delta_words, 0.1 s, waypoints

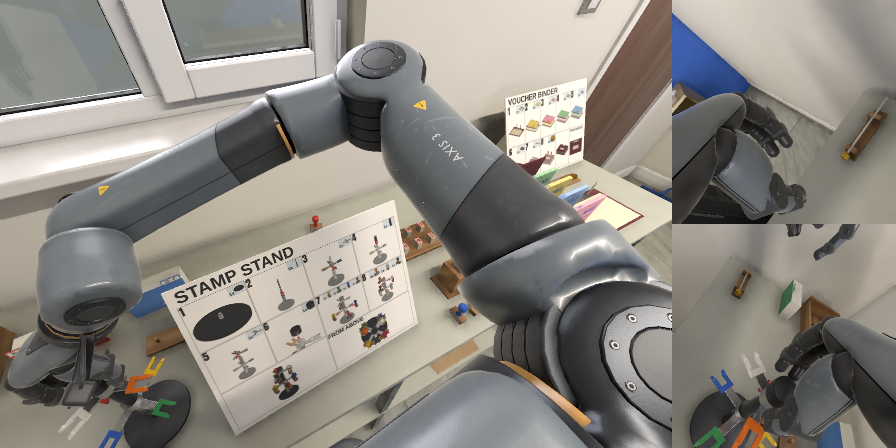R -330 421 110, 0 100 0, -98 0 -21, 42, tips 17 17 124, 26 76 125, 6 76 125, -13 41 67. L -549 362 -16, 0 100 0, -8 0 100, 42, tips 16 -18 123, 26 -76 124, 6 -76 124, -13 -40 67. Base. Camera 624, 0 72 70, 100 0 0

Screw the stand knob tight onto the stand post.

R away 1 tipaway 0 close 14t500507500i499491500m500491500r500500498 L right 0 close 1t500500500i500499500m500500500r500500500 B500500500
